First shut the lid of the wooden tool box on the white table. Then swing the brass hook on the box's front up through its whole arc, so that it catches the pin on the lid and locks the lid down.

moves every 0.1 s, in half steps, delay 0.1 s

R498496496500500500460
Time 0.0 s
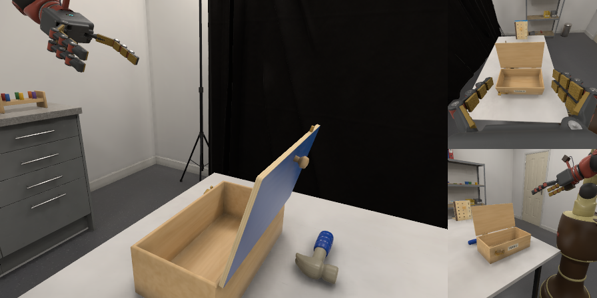C518 R439504403578550463458500409132e374406344

R507496493498496500460
R519494486496490502460
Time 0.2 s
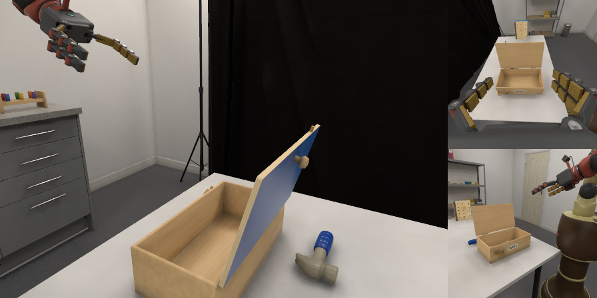C518 R439504403579550463458500409132e374406344

R536494476494484503500
R553494466490476503500
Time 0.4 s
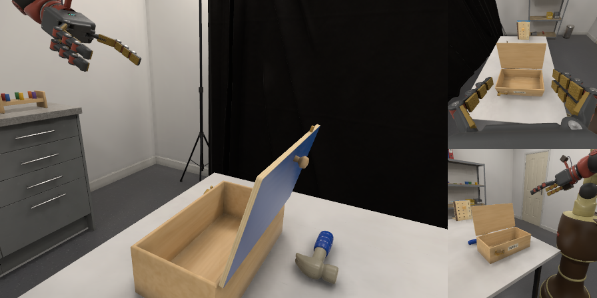C518 R442504401580550466462498408130e374406343

R564494461488472505460
R570492461486468505460
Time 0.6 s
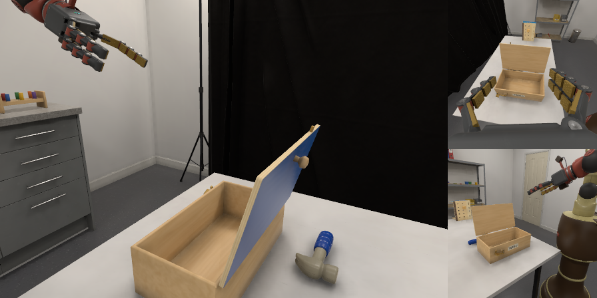C518 R449504398582550472471493405117e375404338

R572492460486466505460
R572496460486468505460
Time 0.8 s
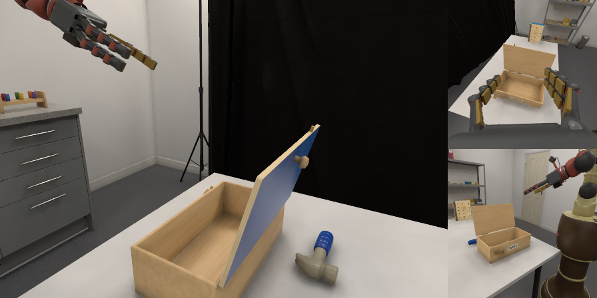C518 R457504394584551479483488402099e376402332

R572496460486468505460
R572496460484466506460
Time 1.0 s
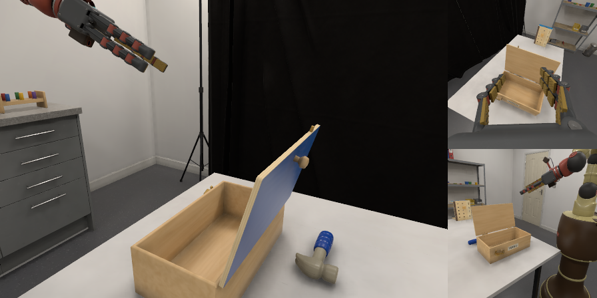C518 R465504390584552486495483402080e377400326

R570496461486466505465
R570498461486468505500
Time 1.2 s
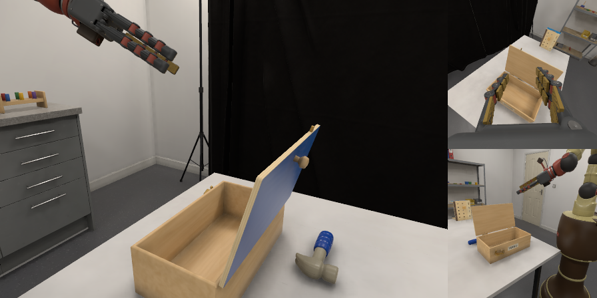C518 R473504386584553494507477403062e378399320

R572500460486468505500
R574502462484466506500
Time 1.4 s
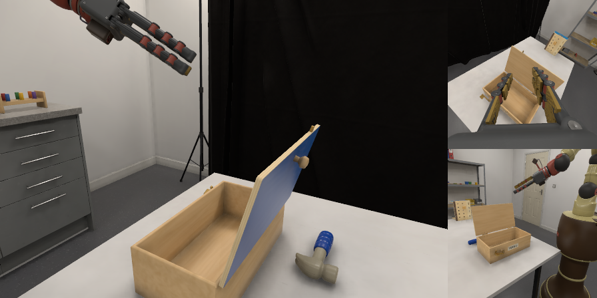C518 R480504383583555501519473406044e378398316

R572504462484466506500
R572506462486468505500
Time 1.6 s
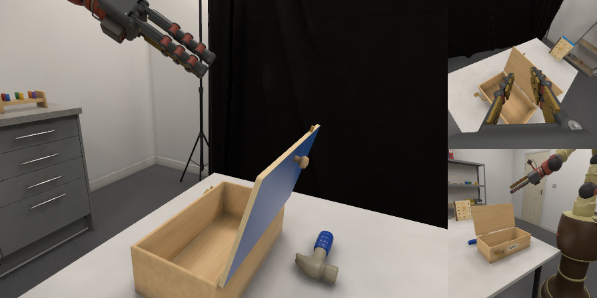C518 R489505379581557508532468411040e379397313

R572508462486468505500
R573512464486468505500
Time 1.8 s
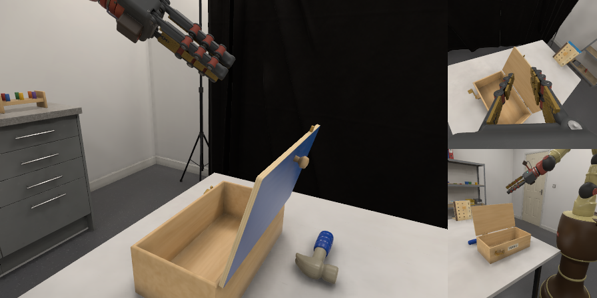C518 R497506376579560515543465417040e381397311

R573516466486466503500
R573522466484466506500
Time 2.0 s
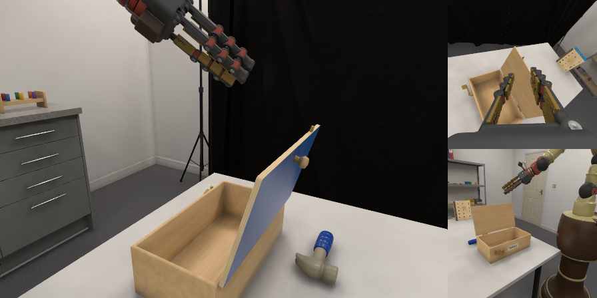C518 R504508373575563521553462424040e384398311

R571526468484468506500
R570532475486468505500
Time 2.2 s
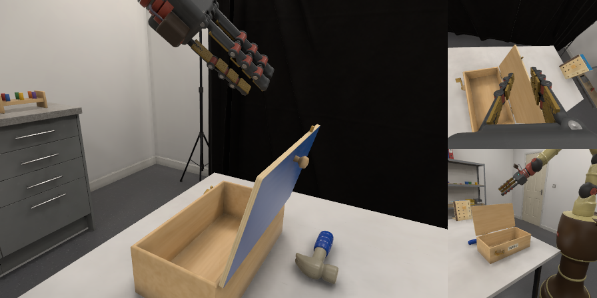C518 R512511369571566527563459434040e389400311

R560540480486468505500
R551544485486470503500
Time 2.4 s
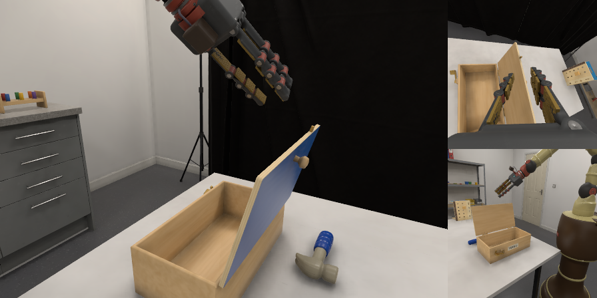C518 R520515367565569532571458444040e395404311

R538544494490478503500
R524538500496488500500
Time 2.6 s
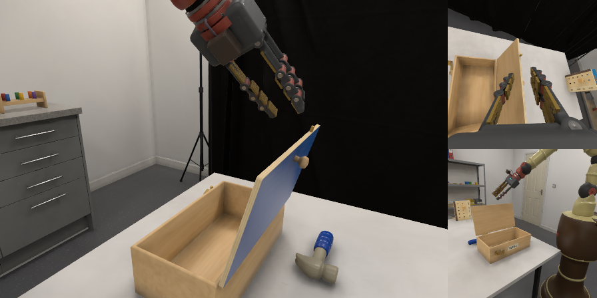C518 R525520366561571535578457454040e401409311

R512524501
hold
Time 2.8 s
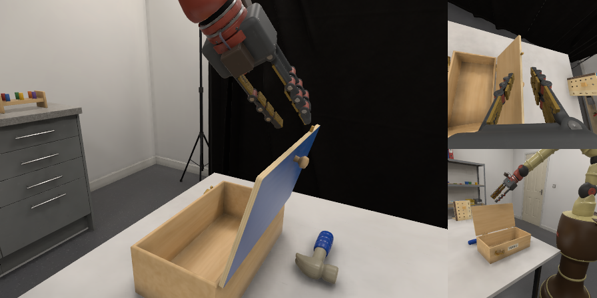C518 R527525367559572536579457457040e405413312

R498496498
R498496498500500500500
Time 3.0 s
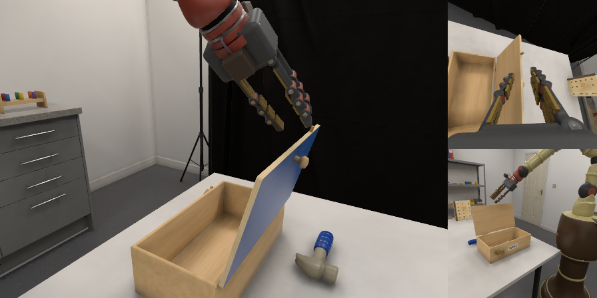C518 R527525367559572536579456457040e405415312

R500498498
hold
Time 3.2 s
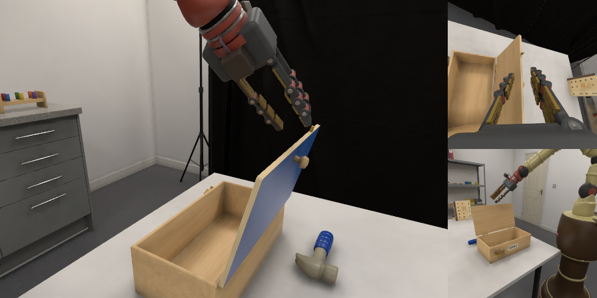C518 R527525367559572536579456457040e405414312

hold
hold
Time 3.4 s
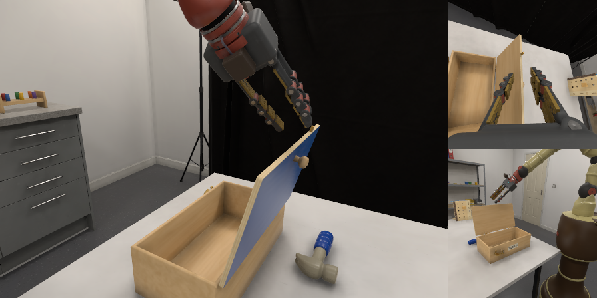C518 R528525367559572536579456457040e406414312

hold
R497494494
R497492494
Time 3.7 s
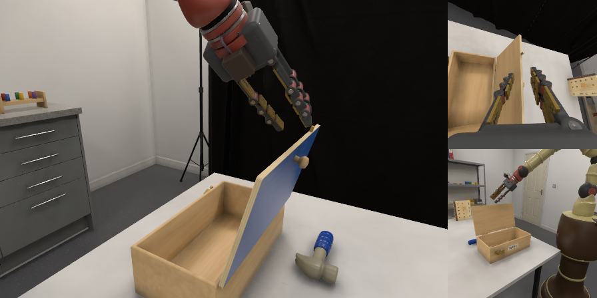C518 R528525367559572536579456457040e405414312

hold
hold
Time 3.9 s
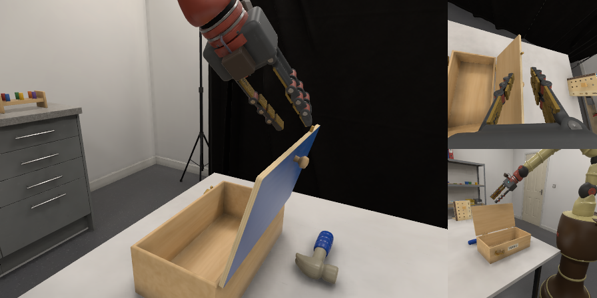C518 R527525367559572536579456457040e405414312

hold
R505510508
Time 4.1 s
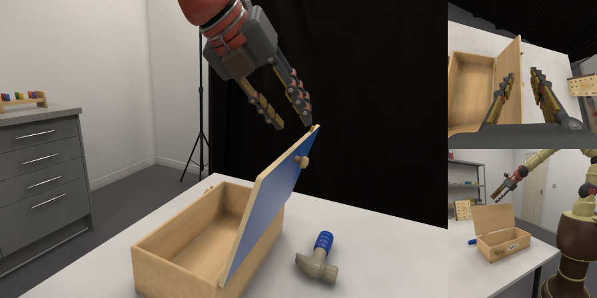C518 R527524367559572536579456457040e405414312

R514524517498500500500
R523536524
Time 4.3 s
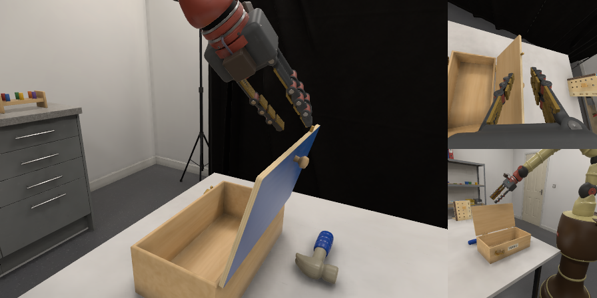C518 R528526368559572536579456457040e406415312

R527534525498502498500
R516530522
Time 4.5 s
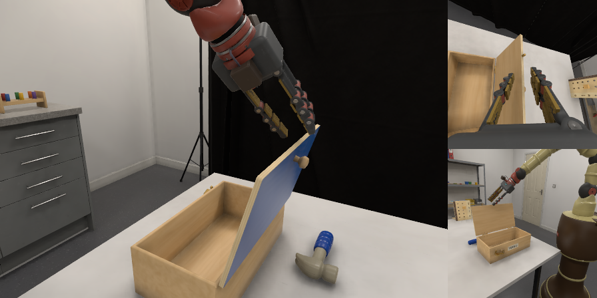C518 R531530371559573535579456458040e410417315

R504518522500500498489
R476504525498500498500
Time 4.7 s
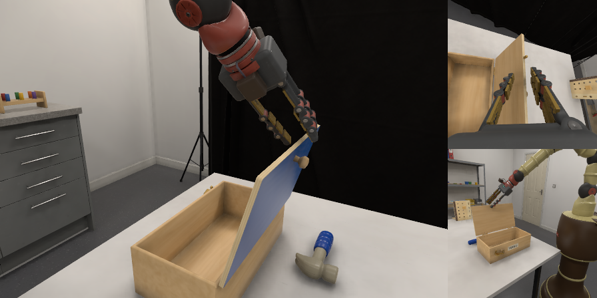C518 R533534374560573534579455458040e414419317

R453492529496502496500
R431490537491504495500
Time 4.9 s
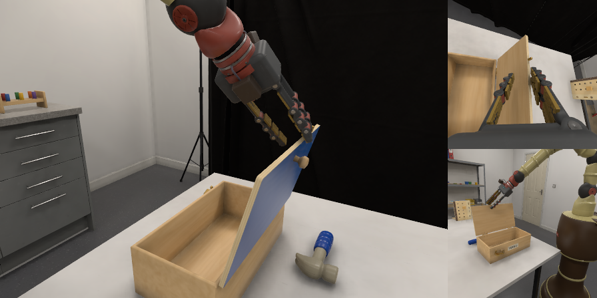C518 R530534377560573533578454458041e414419319

R418500545487506495500
R415514549485506495500
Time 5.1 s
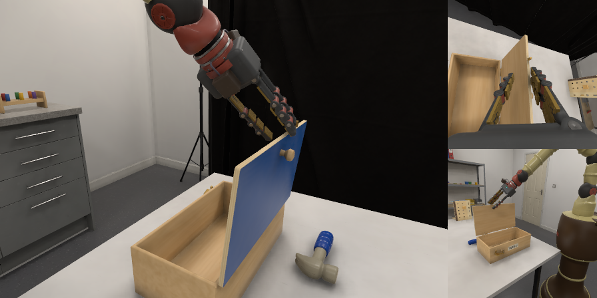C518 R522533381563572529576450458041e411414321

R415524549483506496500
R416532547485506495500
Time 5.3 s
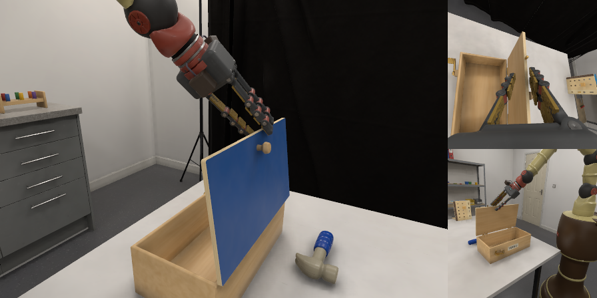C518 R513535386565572523574446459030e410409326

R418538543485506495516
R424548540485506493500
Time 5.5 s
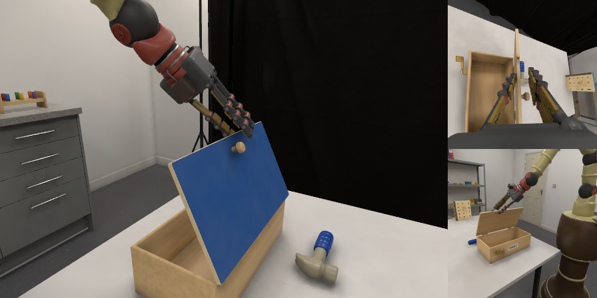C518 R505539391567572518572443461030e408408332

R429558537485506493518
R437568535487506493500
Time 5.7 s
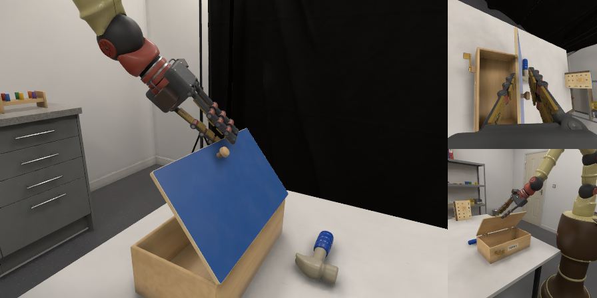C518 R497544396570571512569438462032e406410339

R445574532487508493500
R452580525487508493500
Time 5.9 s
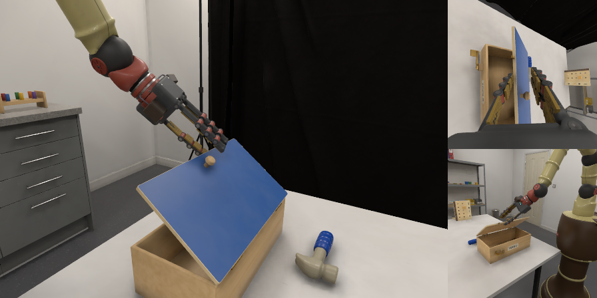C518 R490552399572570507567435464046e406414347

R460580520489506493500
R469572515491504493500
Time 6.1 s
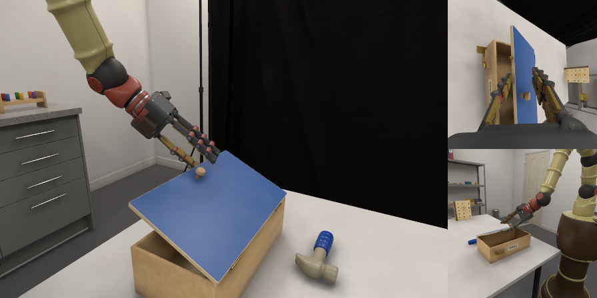C518 R486561402574568501564431465048e406420356

R479560510491504495500
R486542505494504497500
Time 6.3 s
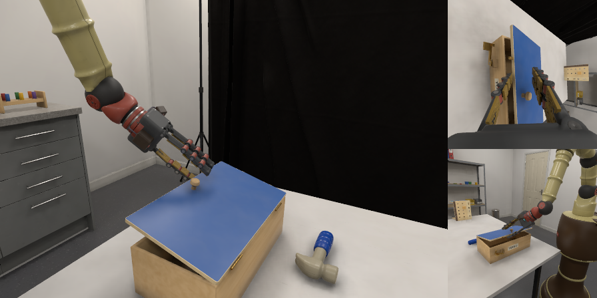C518 R483569404575566497561428467048e407427363

R490526501
R494514501500500498500
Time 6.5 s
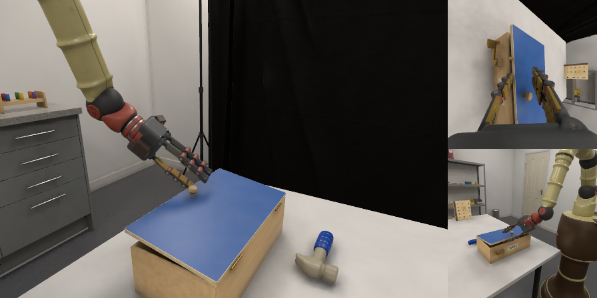C518 R482574404576565494560427467048e407432368

R496508498
R498504498500500500500
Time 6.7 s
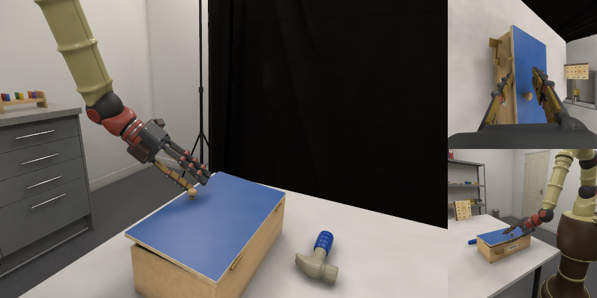C518 R481575405576564494560427468048e407434370

R498502498
R498502498500502500500
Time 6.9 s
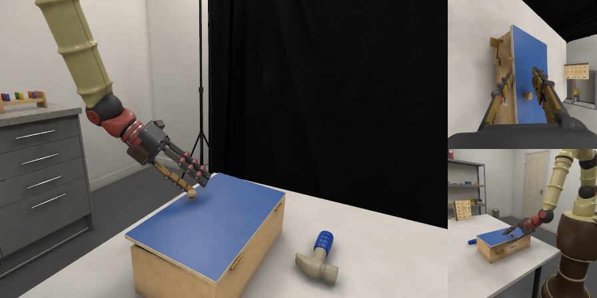C518 R481576405576565494560427468048e407435370

R498502498
R498502498498500498500
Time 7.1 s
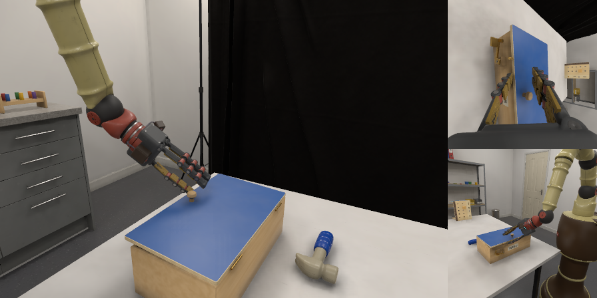C518 R481577405576565493560427467048e407436371

R498500498
R500502498
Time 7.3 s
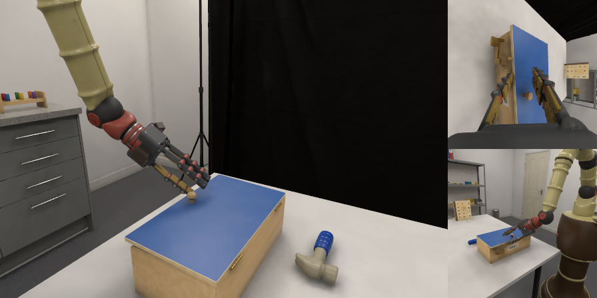C518 R481578405576564493559426468048e407437371

R500502498
R500504498
